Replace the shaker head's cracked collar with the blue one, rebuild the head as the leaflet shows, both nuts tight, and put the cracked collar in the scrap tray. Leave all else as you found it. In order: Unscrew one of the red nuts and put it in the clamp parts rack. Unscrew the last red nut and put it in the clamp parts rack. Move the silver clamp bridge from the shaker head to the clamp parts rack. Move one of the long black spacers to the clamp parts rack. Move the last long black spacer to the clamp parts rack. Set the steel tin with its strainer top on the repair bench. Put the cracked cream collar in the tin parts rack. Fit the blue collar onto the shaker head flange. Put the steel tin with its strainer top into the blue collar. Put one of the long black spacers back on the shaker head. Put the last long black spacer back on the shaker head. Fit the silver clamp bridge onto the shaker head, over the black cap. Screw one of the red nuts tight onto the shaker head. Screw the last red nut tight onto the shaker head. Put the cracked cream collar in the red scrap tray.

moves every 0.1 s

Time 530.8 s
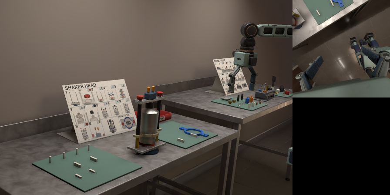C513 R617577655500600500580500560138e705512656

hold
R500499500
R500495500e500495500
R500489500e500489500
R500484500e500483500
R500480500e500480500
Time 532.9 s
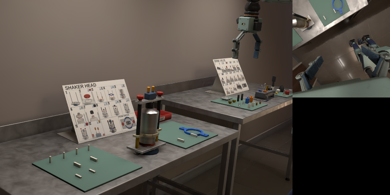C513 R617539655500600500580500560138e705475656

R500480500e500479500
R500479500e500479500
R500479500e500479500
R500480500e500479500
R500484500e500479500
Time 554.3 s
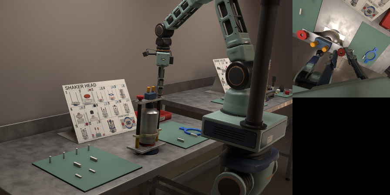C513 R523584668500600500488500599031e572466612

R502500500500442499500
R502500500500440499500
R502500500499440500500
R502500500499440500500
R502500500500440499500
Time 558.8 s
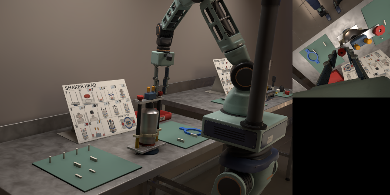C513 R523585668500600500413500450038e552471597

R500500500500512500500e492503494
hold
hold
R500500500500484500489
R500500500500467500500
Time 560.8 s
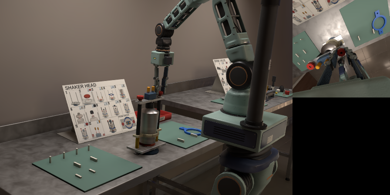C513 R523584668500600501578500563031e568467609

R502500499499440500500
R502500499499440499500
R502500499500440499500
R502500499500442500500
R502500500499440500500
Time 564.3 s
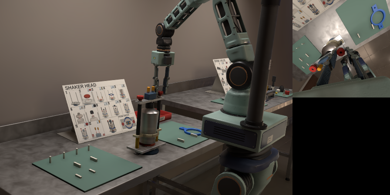C513 R524584668500600500585500553038e568466609

R500500500500558500500
R500500500500560500500
R500500500500559500500
R500500500500559500500
R500500500500560500500
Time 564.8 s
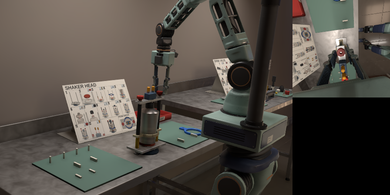C513 R524584668500600500578500438038e564467606

R500500500500559500500
R500500500500559499500
R500500500500559499500
R499500500501559500500
R500500500501560500500
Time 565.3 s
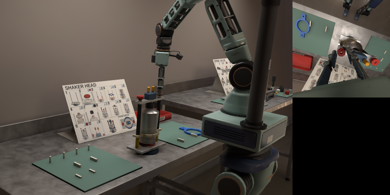C513 R523584668500600500488500401038e558468602

R500500500500559500500
R500500500500560500500
R500500500500555500500e482507488
R500500499500535500500
hold
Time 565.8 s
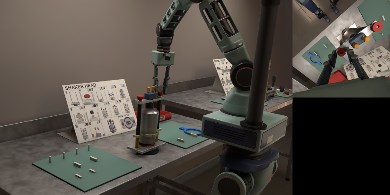C513 R523584668500600500411500454038e551471597

hold
R500500501
R500500500500498500489
R500500500500488500500e495503496
R500500500500475500500
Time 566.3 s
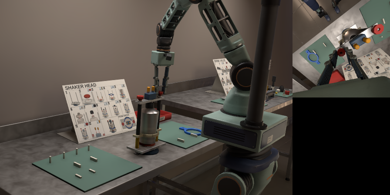C513 R523584668500600500418500443031e550472596

R501500500500460499500
R501500500500448500500
R501500500500443500495
R500500500500443500500
R500500500500443500500
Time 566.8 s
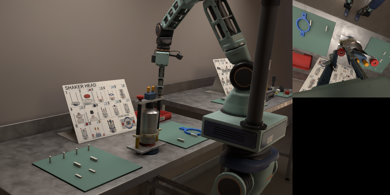C513 R523584668500600500502500400031e556469600

R500500500500443500500
R500500500499443500500
R500500499499442500500
R501500499500443500500
R501500499499443500500
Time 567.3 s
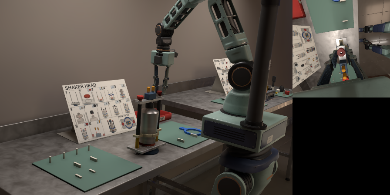C513 R523584668500600501584500446031e562467604

R501500499499443500500
R501500499499443500500
R501500499499442500500
R501500499499442500500
R501500499500443499500
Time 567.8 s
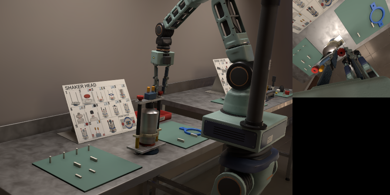C513 R523584668500600500582500558031e567467608

R502500499500442499500
R502500499499443500500
R502500499499442499500
R502500499500443499500
R502500500500443500500
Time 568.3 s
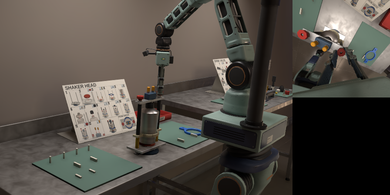C513 R523584668500600500497500600031e571466611

R502500500499444500500
R502500500500443499500
R502500500500443499500
R502500500500442500500
R502500500499442500500
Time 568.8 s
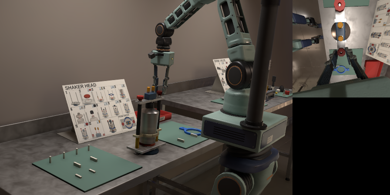C513 R523584668500600500406500535031e575466614

R501500500499443499500
R501499500500442500500
R501499500500446500500
R501498500500458500500
R501498501500472500500
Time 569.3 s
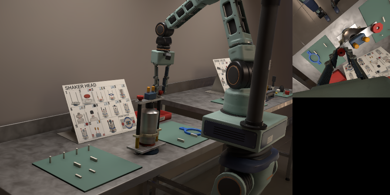C513 R523583668500600500415500447031e579467618

R501498500500479500500
R500499500500480500500e511503511
R500500500499480499500e524507524
R501499501499483500500e528510526
R500498501500491501500
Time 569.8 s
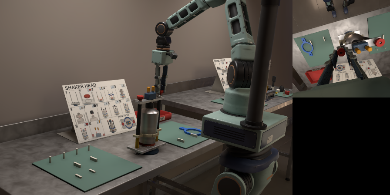C513 R523583668500600500439500421031e587469626

R500499500
hold
hold
R500490500e505499500
R499479499500501500500e509497498
